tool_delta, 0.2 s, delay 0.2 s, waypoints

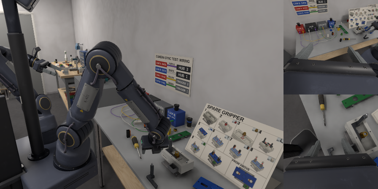R 47 501 729, -9 82 56, 99 0 17, 66. L -542 213 1157, 89 43 13, 12 5 -99, 110. Base. Camera 1497, 0 30 95, 100 0 0

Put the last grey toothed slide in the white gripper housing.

R468510490518497475500 L500500500
